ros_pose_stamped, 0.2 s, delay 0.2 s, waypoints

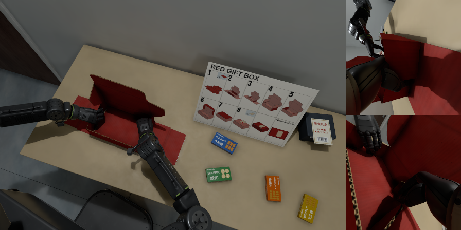R 534 2 47, 20 20 -96, 69 66 28, 3, tips 13 31 104, 17 47 105, 4 47 105, -11 48 103, -23 49 91. L 496 213 22, 62 -2 -79, 3 100 0, 0, tips 11 -34 103, 17 -44 105, 4 -43 105, -10 -42 102, -23 -41 92. Base. Camera 286 -288 1027, 34 19 -92, 48 -88 0
right_pose: {position: {x: 0.5343, y: 0.0016, z: 0.0470}, orientation: {x: 0.389, y: 0.910, z: 0.131, w: 0.055}}
right_gripper: {position: 0.0030}
right_thumb: {thumb_x: 0.0126, thumb_y: 0.0314, thumb_z: 0.1044}
right_index: {index_x: 0.0174, index_y: 0.0474, index_z: 0.1052}
right_middle: {middle_x: 0.0035, middle_y: 0.0465, middle_z: 0.1051}
right_ring: {ring_x: -0.0108, ring_y: 0.0478, ring_z: 0.1027}
right_little: {little_x: -0.0229, little_y: 0.0492, little_z: 0.0912}
left_pose: {position: {x: 0.4964, y: 0.2134, z: 0.0222}, orientation: {x: 0.017, y: 0.945, z: -0.004, w: 0.326}}
left_gripper: {position: 0.0000}
left_thumb: {thumb_x: 0.0111, thumb_y: -0.0339, thumb_z: 0.1035}
left_index: {index_x: 0.0166, index_y: -0.0439, index_z: 0.1051}
left_middle: {middle_x: 0.0039, middle_y: -0.0429, middle_z: 0.1049}
left_ring: {ring_x: -0.0101, ring_y: -0.0419, ring_z: 0.1019}
left_little: {little_x: -0.0235, little_y: -0.0409, little_z: 0.0922}
base: {forward: 0.0000, left: 0.0000, turn_left: 0.000}

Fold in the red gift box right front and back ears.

right_pose: {position: {x: 0.5430, y: 0.0228, z: 0.0449}, orientation: {x: 0.456, y: 0.880, z: 0.114, w: 0.061}}
right_thumb: {thumb_x: 0.0121, thumb_y: 0.0313, thumb_z: 0.1050}
right_index: {index_x: 0.0170, index_y: 0.0467, index_z: 0.1050}
right_middle: {middle_x: 0.0040, middle_y: 0.0480, middle_z: 0.1058}
right_ring: {ring_x: -0.0101, ring_y: 0.0480, ring_z: 0.1022}
right_little: {little_x: -0.0229, little_y: 0.0492, little_z: 0.0911}
left_pose: {position: {x: 0.4964, y: 0.2136, z: 0.0136}, orientation: {x: 0.017, y: 0.947, z: -0.004, w: 0.322}}
left_gripper: {position: 0.0008}
left_thumb: {thumb_x: 0.0162, thumb_y: -0.0621, thumb_z: 0.0883}
left_index: {index_x: 0.0164, index_y: -0.0279, index_z: 0.0973}
left_middle: {middle_x: 0.0045, middle_y: -0.0352, middle_z: 0.1009}
left_ring: {ring_x: -0.0100, ring_y: -0.0396, ring_z: 0.1008}
left_little: {little_x: -0.0213, little_y: -0.0381, little_z: 0.0906}
base: {forward: -0.0001, left: 0.0000, turn_left: -0.001}
